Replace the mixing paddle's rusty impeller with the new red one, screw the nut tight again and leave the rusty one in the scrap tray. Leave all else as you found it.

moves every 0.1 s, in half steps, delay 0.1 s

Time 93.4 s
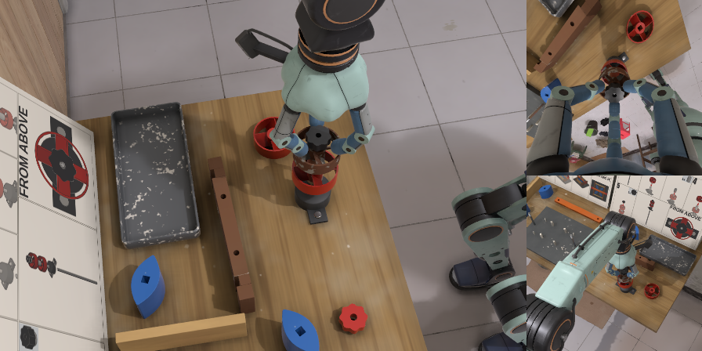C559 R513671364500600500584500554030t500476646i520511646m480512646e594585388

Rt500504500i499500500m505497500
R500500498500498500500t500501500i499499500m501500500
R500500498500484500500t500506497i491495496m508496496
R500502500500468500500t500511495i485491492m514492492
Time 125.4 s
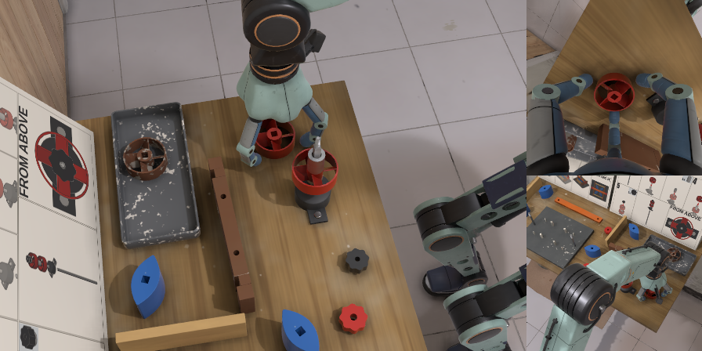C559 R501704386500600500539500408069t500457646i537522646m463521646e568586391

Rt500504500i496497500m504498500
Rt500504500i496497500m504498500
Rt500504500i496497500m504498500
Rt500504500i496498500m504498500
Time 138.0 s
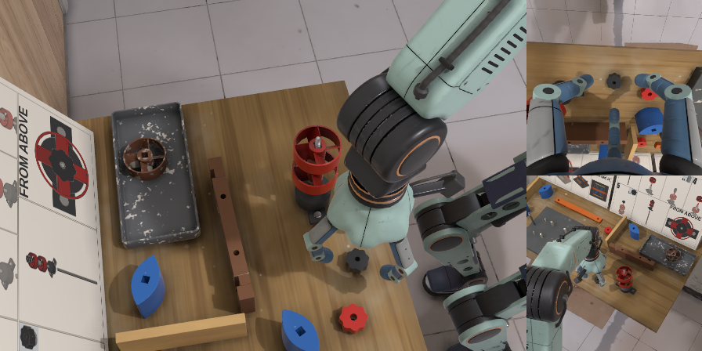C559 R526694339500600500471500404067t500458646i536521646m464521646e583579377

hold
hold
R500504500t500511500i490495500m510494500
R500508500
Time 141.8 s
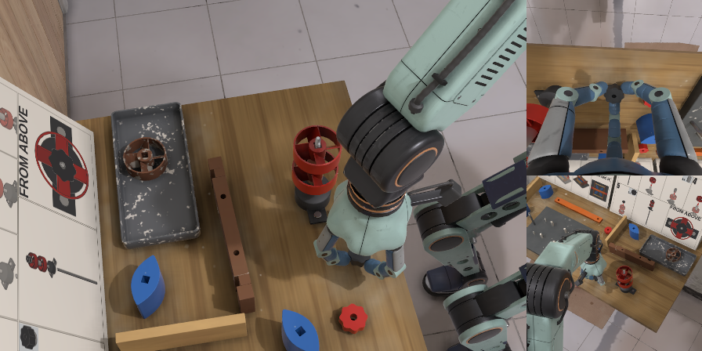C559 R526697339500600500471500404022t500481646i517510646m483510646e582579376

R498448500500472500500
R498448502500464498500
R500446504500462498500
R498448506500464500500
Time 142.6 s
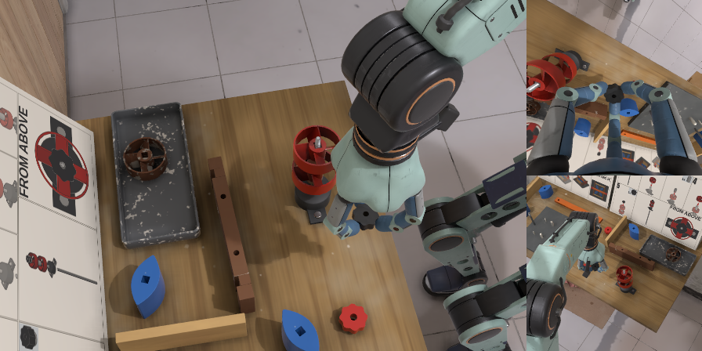C559 R526674340500600500516500401022t500481646i517510646m484510646e592574383

R489460517500464500500
R488464521502464500500
R486466525502464500500
R486472529500464500500
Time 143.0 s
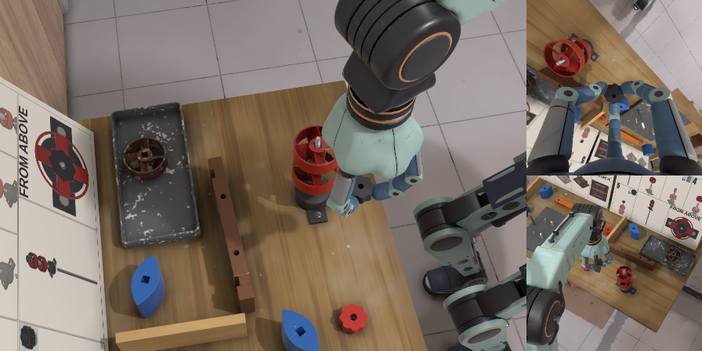C559 R523666344500600500542500409022t500481646i517510646m484510646e594573385

R486478529500464500500
R484484531500464500500
R482490532500464500500
R482494532502464500500
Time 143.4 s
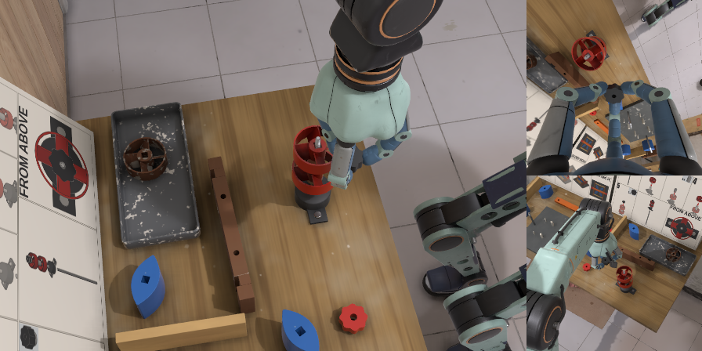C559 R520660351500600500565500424022t500481646i517510646m484510646e595572387

R482498530502464500500i484488490
R484504527500464500500
R484508527500466500500
R486510525500464500500
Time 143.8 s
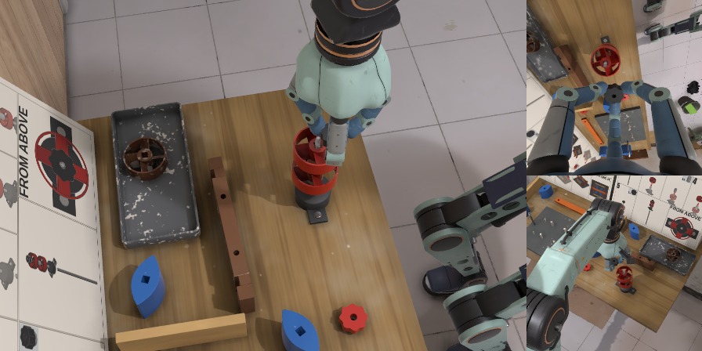C559 R516660357500600500583500444022t500481646i517510646m484510646e594572388

R490510521500464502500t500516492m517487490
R491512517500464502500
R493514515502464500500
R495516508502464500500
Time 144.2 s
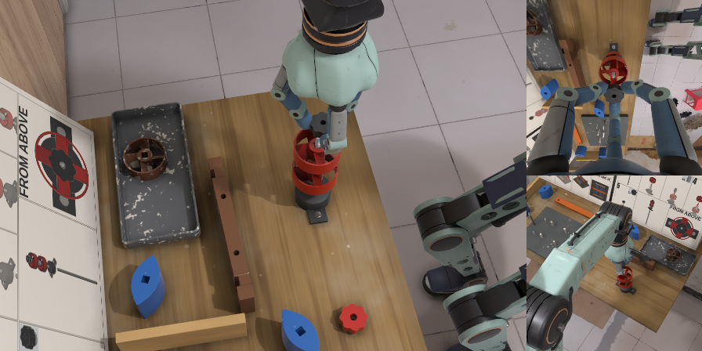C559 R514662362500600500595500469022t500481646i517510646m484510646e592573388

R496516506500464500500
R498514504500464500500
R500512502500468500500
R500508500500480500500
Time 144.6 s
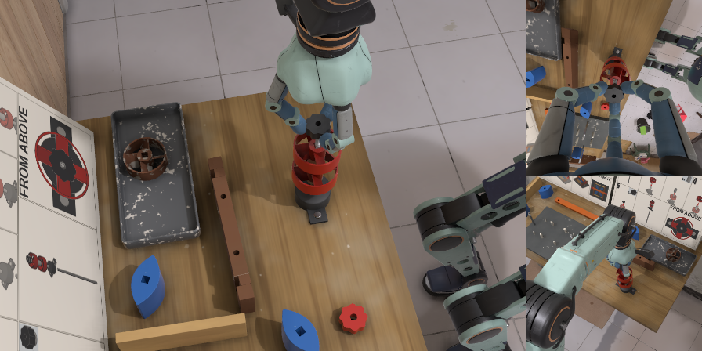C559 R513666364500600500600500496022t500481646i517510646m484510646e591573388

hold
hold
hold
R502500502
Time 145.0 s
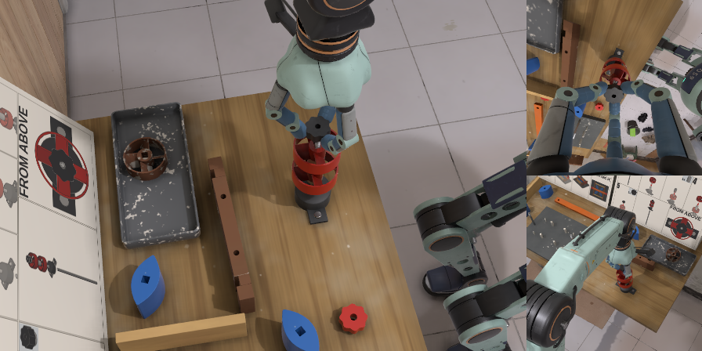C559 R513667364500600500600500505022t500481646i517510646m484510646e590574388

R504500504
R502502504
hold
R500504500
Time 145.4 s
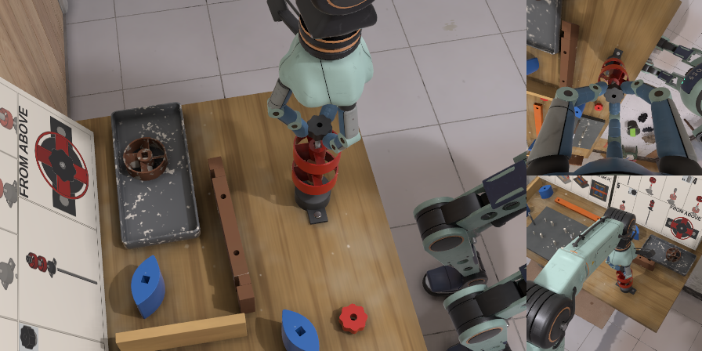C559 R513667364500600500600500505022t500481646i517510646m484510646e591573388

R500504500
R500504502
R500504500
R500504500
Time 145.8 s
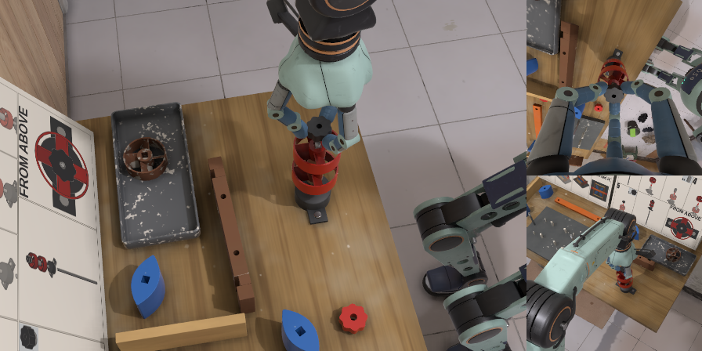C559 R513668364500600500600500505022t500481646i517510646m484510646e591573388

R500506500i484488491m516487490
R500508500
R500508500
R500500500
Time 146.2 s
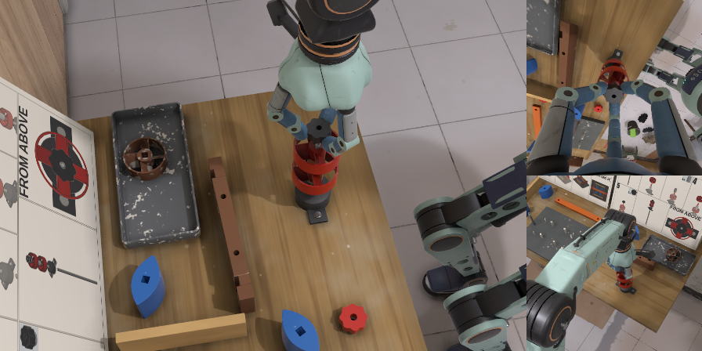C559 R513669364500600500600500505022t500481646i517510646m484510646e590574388

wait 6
R500502500
hold
hold
R500504500500504500500
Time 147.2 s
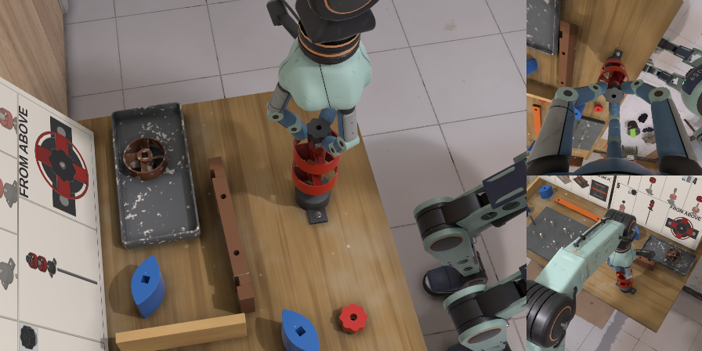C559 R513669364500600500600500505022t500481646i517509646m484510646e590574388

R500504500500518500500
R502504500500536500500
R500504500500556500500
R500502500500574500500
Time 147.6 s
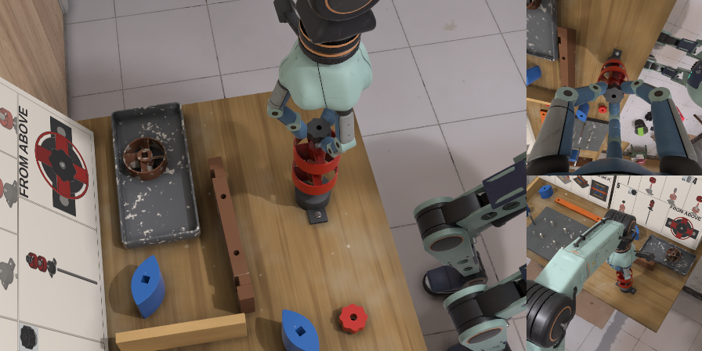C559 R514669364500600500600500491022t500481646i517509646m484510646e591574388

R500504500500592500500i485488491m515486490
R500504500500604500500
R500504500500610500500
R500504500500610500500
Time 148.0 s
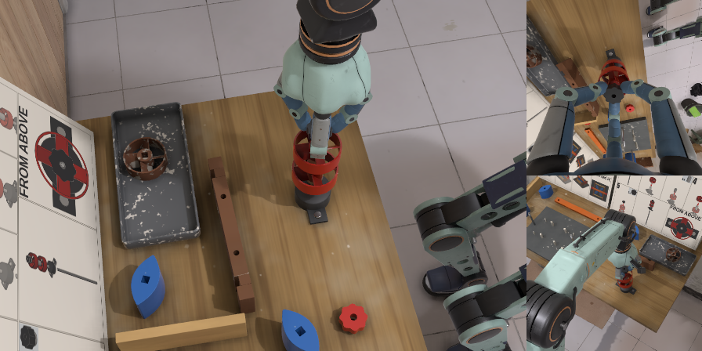C559 R514669364500600500574500433022t500480646i517509646m484509645e591573388

R500504498500610500500
R500504498500612500500
R500504500500610498500
R500502500498610498500
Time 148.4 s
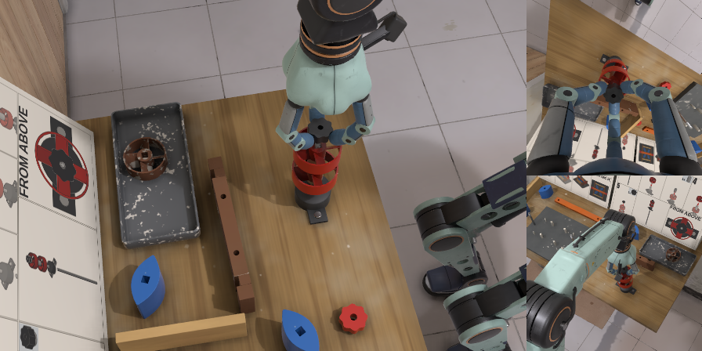C559 R514669364499600500501500400022t500480646i517509646m484509645e591573388

R498504500500612500500
R500504500500610500500
R500504500500610500500t500517491m514487491
R500504500500610500500
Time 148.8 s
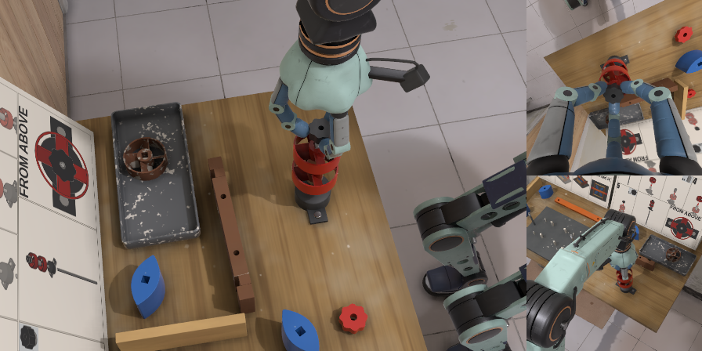C559 R514669364500600500428500431022t500480646i517509645m484509645e591574388

R500504500500610500500
R500504500500610500500
R498502500500610500500
R498504500500610500500
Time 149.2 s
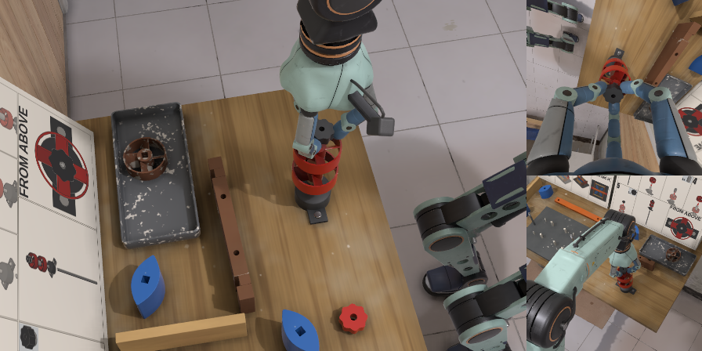C559 R514669364500600500400500506022t500480646i517509645m484509645e591573388

R500504500500610500500
R500504500500610500500
R502502500500610500500
R502500500500610500500
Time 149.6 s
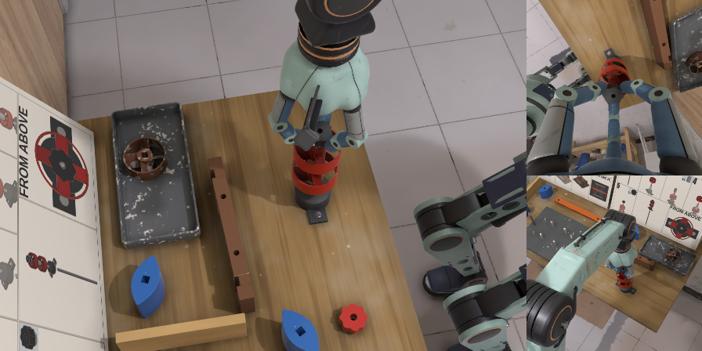C559 R513669364500600500436500577022t500480646i517509645m484509645e590574388

R500500500500610500500
R500502500500608500500
R500504500500608500500
R500504500500604500500
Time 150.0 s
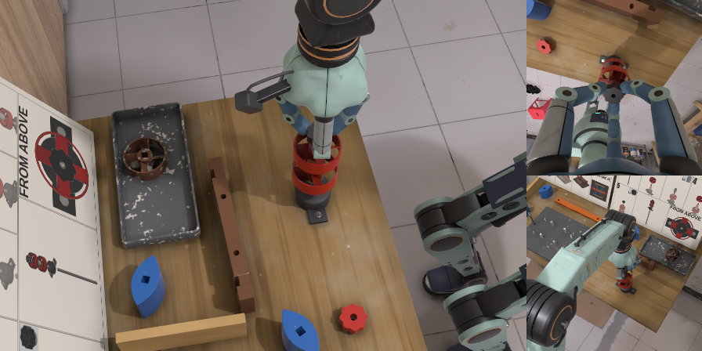C559 R513670364500600500513500599022t500480646i517509645m484509645e590574388

R500504500500592500500
R500504500500576500500
R500504500500556500500
R500504500500538500500
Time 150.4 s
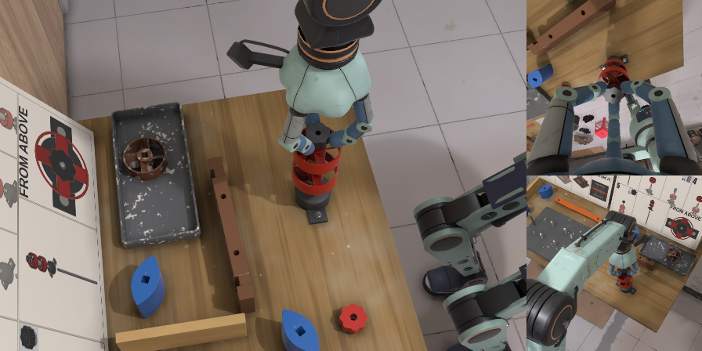C559 R513671364500600500573500568022t500480646i517509645m484509645e590574388

R500502500500518500500
hold
hold
Rt500512495i490492495m509491495
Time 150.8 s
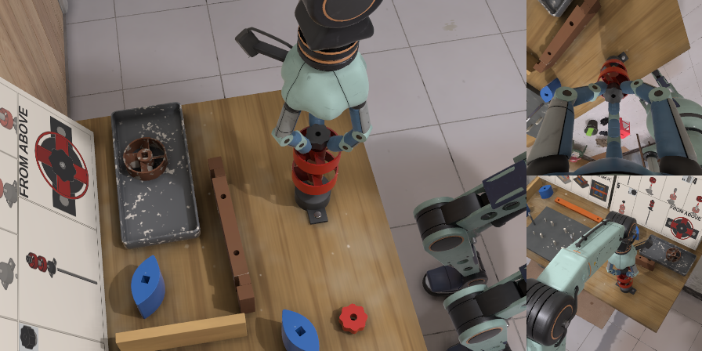C559 R513671364500600500584500554022t500480646i517509645m483509645e590574388

Rt500503499i498498499m502498499
Rt500498500i501501500m499501500
Rt500497500i503502500m497502500
Rt500495500i505503500m495503500
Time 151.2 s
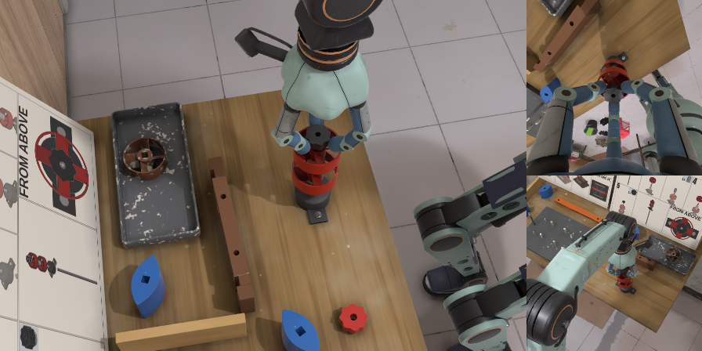C559 R513671364500600500584500555026t500478646i518510646m482510646e590574388

Rt500495500i505503500m494503500
Rm496502501
Ri502502501m498502501
R500500500500496500500
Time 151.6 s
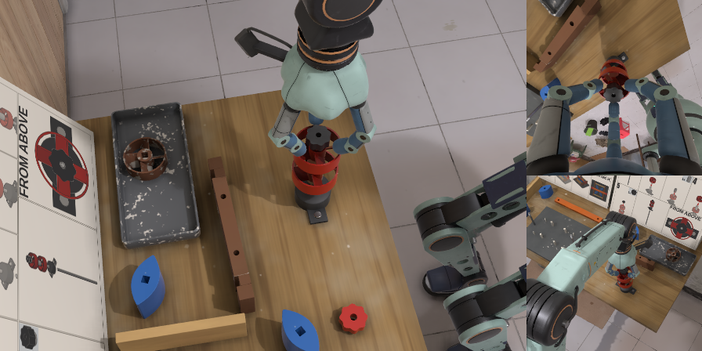C559 R513671364500600500584500555038t500472646i523513646m476513646e590574388

R500502498500482500500
R500502498500464500500
R500500498500446500500
R500500500500428500500
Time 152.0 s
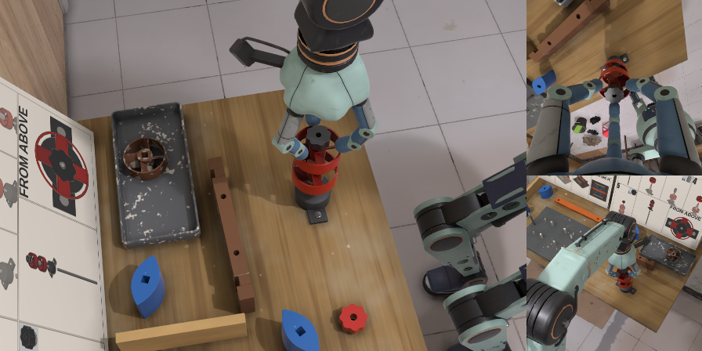C559 R513671364500600500572500570039t500472646i524514647m476514647e589574388

R500500500500410500500
R500500500500396500500
R500500500500392500500
R500500502500392500500
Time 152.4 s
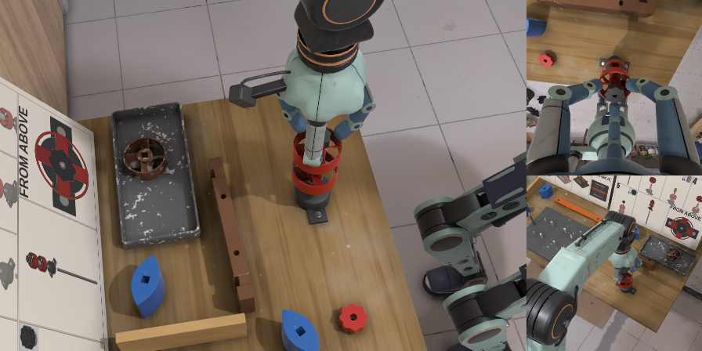C559 R513671364500600500510500599039t500472646i524514647m476514647e589574387

R500500502500390500500
R500500500500390500500
R500500500500390500500
R500500500500392500500
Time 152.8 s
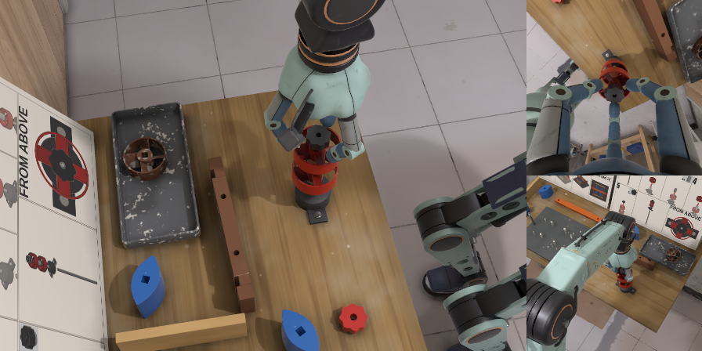C559 R513671364500600500434500575039t500472646i524514647m476514647e590574388

R500500500500390500500
R500500500500390498500
R500500498500390498500
R500500498500392500500
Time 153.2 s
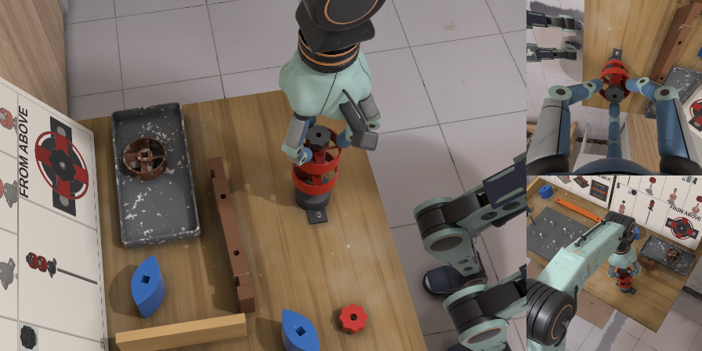C559 R514671364500600500400500503039t500472646i524514647m476514647e590574388

R500500500500392500500
R500500502500392500500
R500500502500390500500
R500500500500390500500
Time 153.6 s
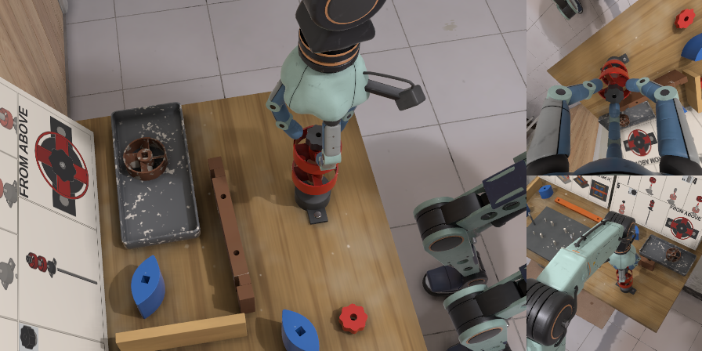C559 R514671364500600500430500429039t500472646i524514647m476514647e590574388

R498500500500392498500
R498500500500392498500
R500500500500390500500
R502500500500392500500
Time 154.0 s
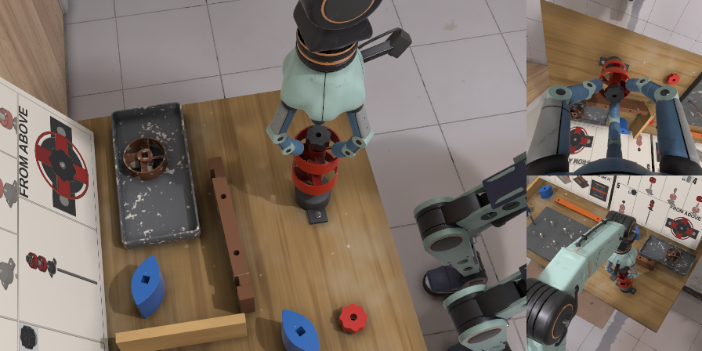C559 R513671364500600500503500400039t500472646i524514647m476514647e589574388

R502500500500390500500
R500502500500390500500
R500502500500390500500
R500500500500396500500
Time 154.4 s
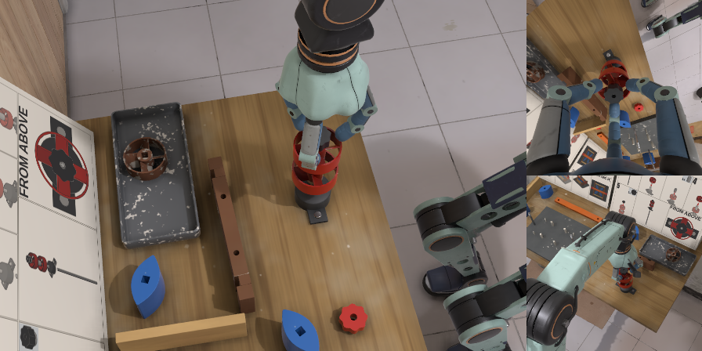C559 R514671364500600500576500435039t500472646i524514647m476514647e589574388

R500498500500410500500
R500498500500424500500
R500500500500444500500
R498500500500462500500
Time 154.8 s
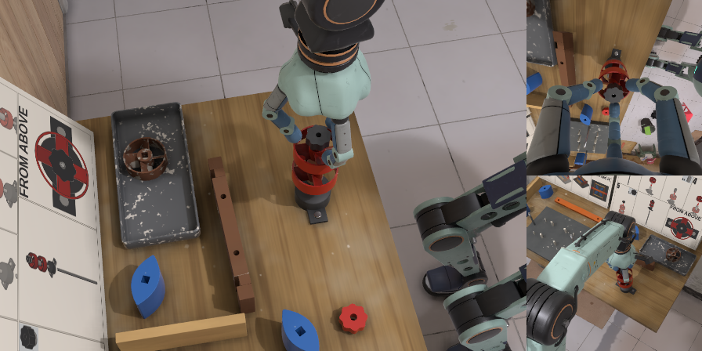C559 R513671364500600500600500493039t500472646i524514647m476514647e589574388

R498500500500480500500
R500500500
hold
hold
Rt500504500i496497500m505497500
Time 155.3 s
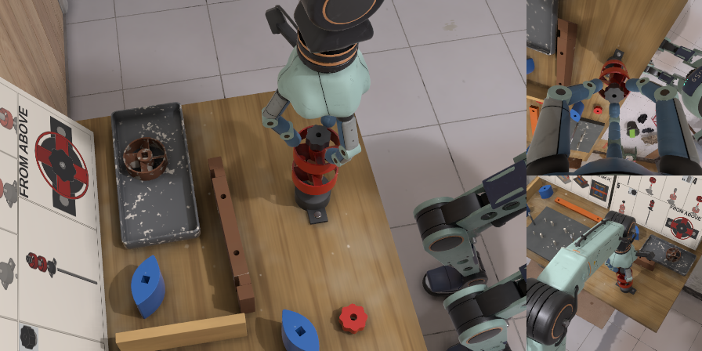C559 R513671364500600500600500506039t500472646i524514647m476514647e589574387

hold
Rt500504500i495497500m505497500
Rt500504500i495497500m505497500
Rt500504500i495497500m505497500
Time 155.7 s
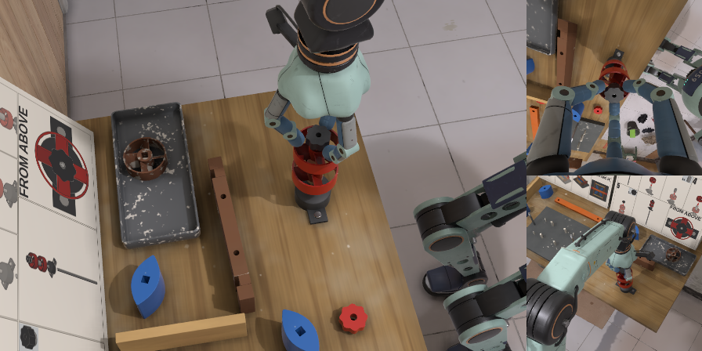C559 R513671364500600500600500505029t500477646i519511647m481511647e589574387

Rt500504501i499500500m502498500
R500500500500506500500t500502499i496498498m504497498
R500502500500520500500t500510495i485492492m514492492
R500502500500536500500t500517491i476487486m523486485
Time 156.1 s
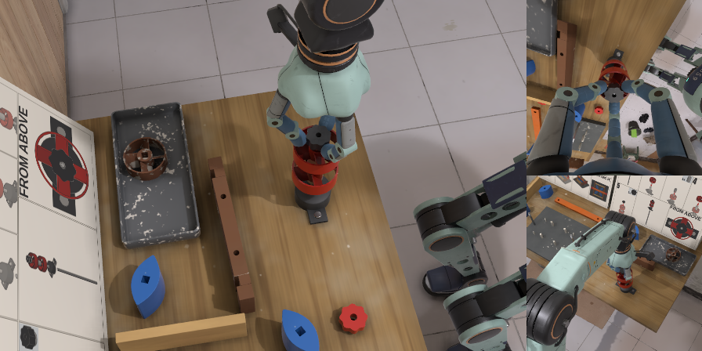C559 R513671364500600500600500502025t500479647i518510647m483510647e589574387

R500502500500554500500t500520489i472485482m527484482
R500500500500572500500i473486483
R500500500500590500500t500519490i473487483
R500500500500604500500
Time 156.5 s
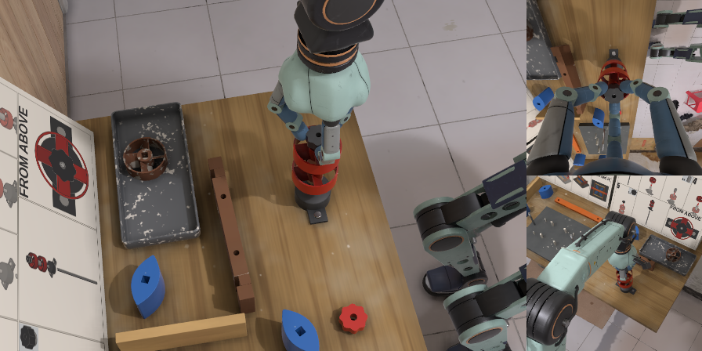C559 R513671364500600500591500458022t500481645i517508646m484510646e589574387

R500500500500610500500i473488483
R500502500500610500500
R500500500500610500500
R500500500500608500500
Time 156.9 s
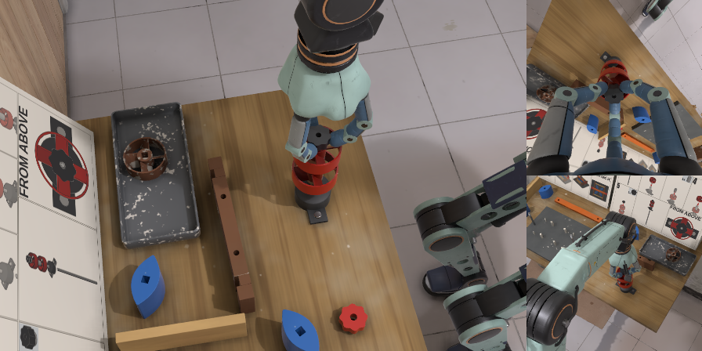C559 R513671364500600500531500405022t500481645i517508646m484510646e589574388

R500500500500608500500
R500500500502608500500
R500500500502610500500
R500500500500610500500
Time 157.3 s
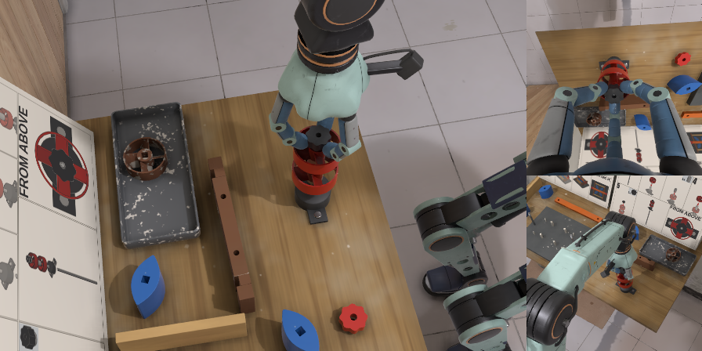C559 R513671364500600500452500412022t500481645i517508646m484510646e589574387

R500500502500608500500
R500500502500610500500i473489483m526483482
R500500500500610500500
R502500500500608500500
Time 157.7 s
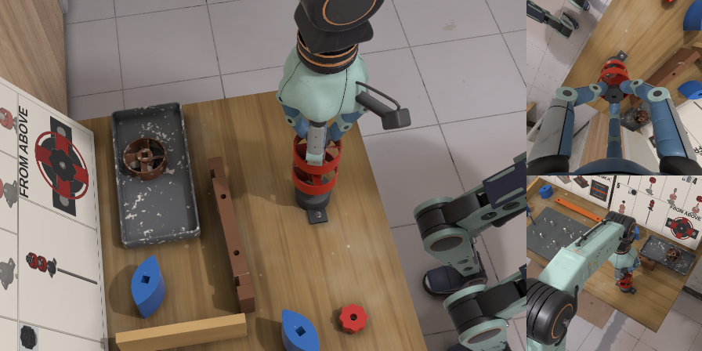C559 R513672364500600500403500475022t500481645i517509646m484510646e589574387

R502500502500608500500
R502500502500608500500
R502500500500610500500
R502502500500610500500
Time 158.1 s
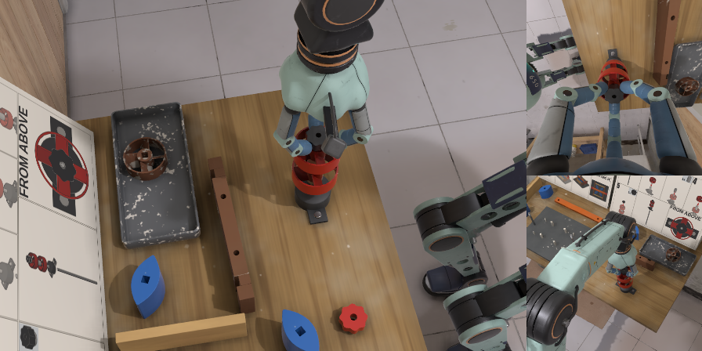C559 R513672364500600500416500554022t500481645i517509646m484510646e589574388

R502502502500610500500
R502502502500608500500i472489483
R502502500500608500500
R502502500500608500500
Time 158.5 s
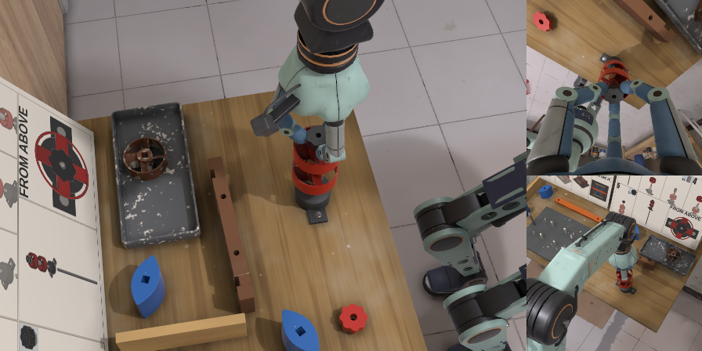C559 R513672364500600500482500598022t500481645i517509646m484510646e589574388

R502502500500608500500
R502502500500606500500
R502502500500592500500
R502502500500574500500
